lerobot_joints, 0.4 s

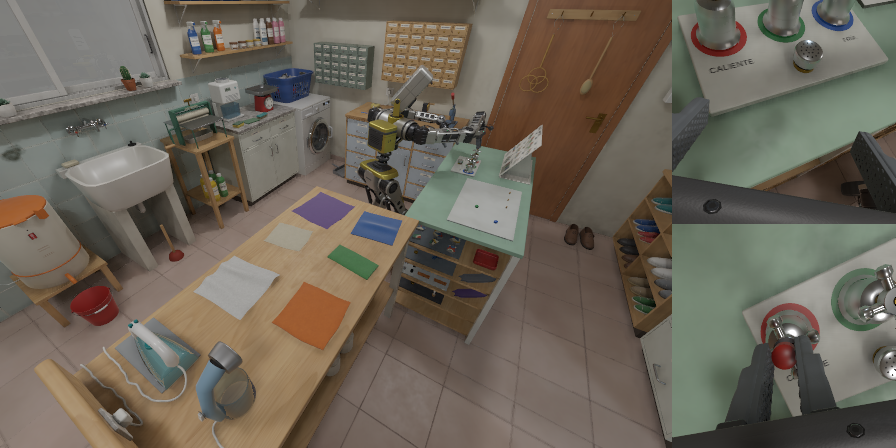R joints 87 31 -77 56 -114 102 100, 595 -311 978, 5 -25 -97, -98 -21 0, 18. L joints 84 5 -92 56 -49 54 115, 519 -142 952, -11 -77 -63, -99 14 0, 110. Torso joints 392. Base. Camera -1332 -1322 1797, 44 64 -63, 83 -56 1
{"right_j1.pos": 87.5, "right_j2.pos": 30.8, "right_j3.pos": -76.6, "right_j4.pos": 56.1, "right_j5.pos": -113.7, "right_j6.pos": 101.7, "right_j7.pos": 99.5, "right_grip.pos": 16, "left_j1.pos": 83.9, "left_j2.pos": 4.9, "left_j3.pos": -92.3, "left_j4.pos": 55.6, "left_j5.pos": -48.6, "left_j6.pos": 54.1, "left_j7.pos": 115.3, "left_grip.pos": 100, "t1.pos": 392.3, "forward.pos": 0.0, "left.pos": 0.0, "turn_left.pos": 0.0}

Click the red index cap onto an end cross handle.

{"right_j1.pos": 87.0, "right_j2.pos": 31.0, "right_j3.pos": -76.6, "right_j4.pos": 56.2, "right_j5.pos": -113.8, "right_j6.pos": 101.3, "right_j7.pos": 99.5, "right_grip.pos": 11, "left_j1.pos": 83.9, "left_j2.pos": 4.9, "left_j3.pos": -92.3, "left_j4.pos": 55.6, "left_j5.pos": -48.6, "left_j6.pos": 54.1, "left_j7.pos": 115.3, "left_grip.pos": 100, "t1.pos": 392.3, "forward.pos": 0.0, "left.pos": 0.0, "turn_left.pos": 0.0}
